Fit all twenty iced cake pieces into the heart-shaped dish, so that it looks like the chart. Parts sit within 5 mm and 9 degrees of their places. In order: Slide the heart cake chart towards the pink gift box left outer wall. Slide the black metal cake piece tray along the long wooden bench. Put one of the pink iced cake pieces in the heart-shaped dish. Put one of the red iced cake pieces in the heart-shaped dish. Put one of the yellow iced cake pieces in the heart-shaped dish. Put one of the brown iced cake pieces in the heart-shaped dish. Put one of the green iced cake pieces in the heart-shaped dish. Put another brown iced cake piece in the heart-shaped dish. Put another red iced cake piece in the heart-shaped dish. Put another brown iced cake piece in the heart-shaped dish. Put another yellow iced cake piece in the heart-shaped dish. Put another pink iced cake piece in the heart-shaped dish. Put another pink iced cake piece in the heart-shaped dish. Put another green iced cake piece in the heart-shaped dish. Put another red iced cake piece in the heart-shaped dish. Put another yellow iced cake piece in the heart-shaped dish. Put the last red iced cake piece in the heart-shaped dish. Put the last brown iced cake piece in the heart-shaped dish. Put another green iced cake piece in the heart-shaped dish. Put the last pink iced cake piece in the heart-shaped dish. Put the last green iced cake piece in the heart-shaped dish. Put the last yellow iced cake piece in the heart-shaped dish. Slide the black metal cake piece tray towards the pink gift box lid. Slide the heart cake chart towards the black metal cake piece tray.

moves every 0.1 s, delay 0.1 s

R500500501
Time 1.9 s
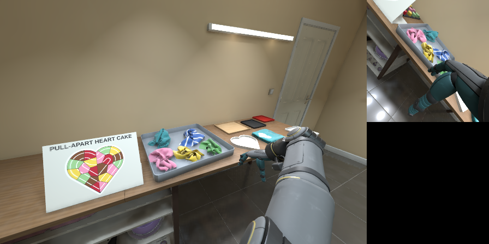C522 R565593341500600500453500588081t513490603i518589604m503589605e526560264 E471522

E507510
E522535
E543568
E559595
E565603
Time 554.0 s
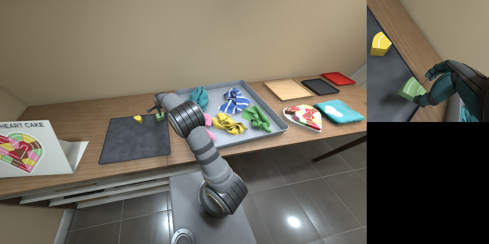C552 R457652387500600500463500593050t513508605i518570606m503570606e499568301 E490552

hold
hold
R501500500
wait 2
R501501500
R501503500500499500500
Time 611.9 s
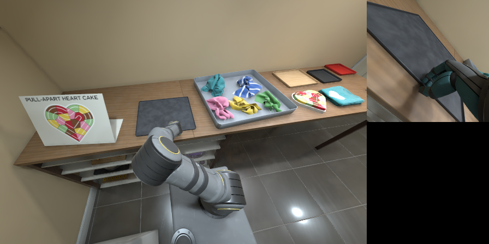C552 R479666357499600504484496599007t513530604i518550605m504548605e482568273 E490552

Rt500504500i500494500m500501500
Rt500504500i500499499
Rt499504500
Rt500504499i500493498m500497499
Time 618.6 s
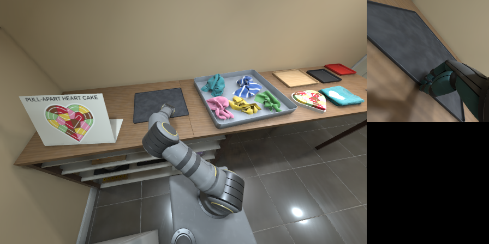C552 R469666388499600503484497599000t513533604i518543605m504545604e480581294 E490552

R498503510
R498503510
R498503509
R498502509
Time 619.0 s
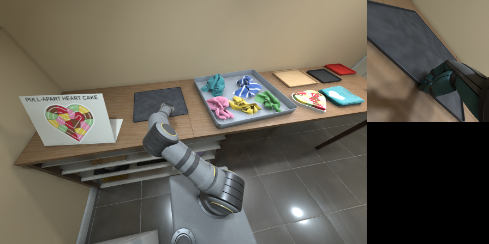C552 R468666390499600503484497599000t513533604i518543605m504545604e479584295 E490552

R498503509
R498503510
R498503510
R498503509
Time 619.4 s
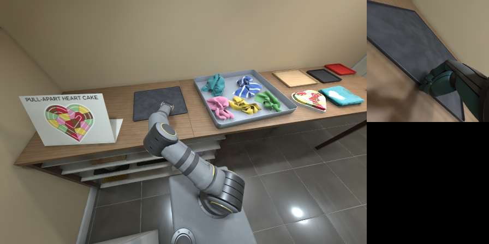C552 R467666392499600503484497599000t513533604i518543605m504545604e479586296 E490552

R498503510
R497503509
R497503510
R497503509
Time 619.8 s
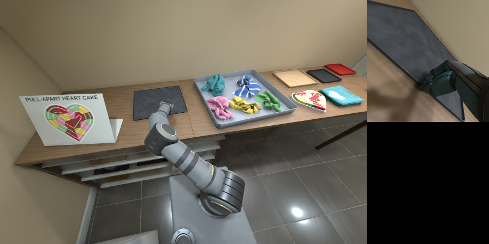C552 R467666395499600503484497599000t513533604i518543605m504545605e479588297 E490552

R498503509
R498503509
R498503510
R498503510
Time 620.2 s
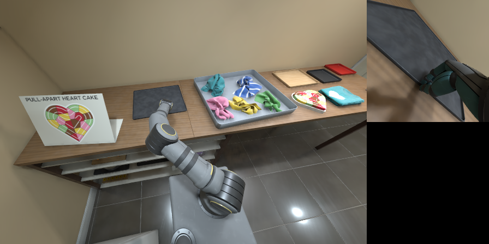C552 R466666397499600503484497599000t513533604i518543605m504545605e479590299 E490552

R498503510
R498503509
R498503509
R498503509
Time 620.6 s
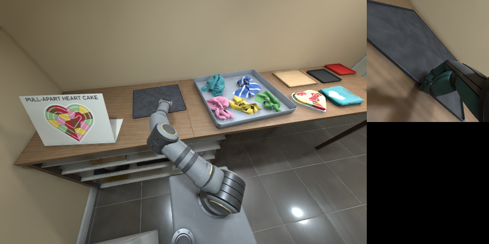C552 R465666400499600503484497599000t513533604i518543605m504545605e479592301 E490552

R498503509
R498503509
R498503510
R498503510
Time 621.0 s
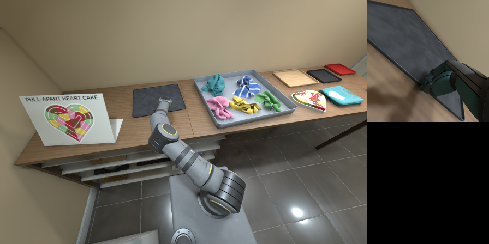C552 R464666402499600503484497599000t513533604i518543605m504545605e480594302 E490552

R498503509
R498503508
hold
R499503504
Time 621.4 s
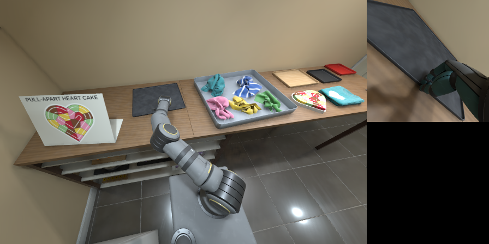C552 R463666404499600503484497599000t513533604i518543605m504545605e480597304 E490552

hold
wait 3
R500503502
R499503502
R498503502
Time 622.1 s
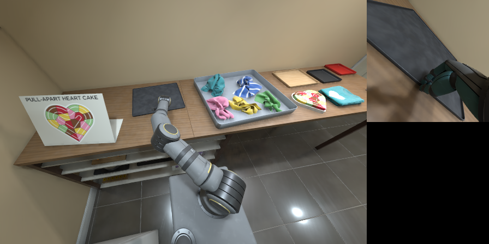C552 R463666405499600503484497599000t513533604i518543605m504545605e481597304 E490552

R496503502
R495503503t503520492i499493498
R493502503
R492502503
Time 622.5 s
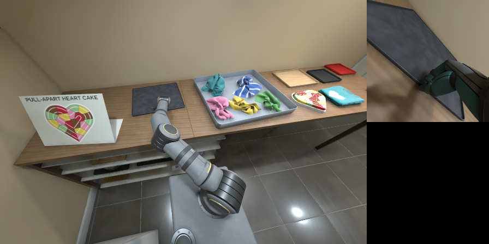C552 R462666405499600503484497599000t513534604i518543605m503545605e481598305 E490552

R492503503
R492503503
R492503503
R494502502
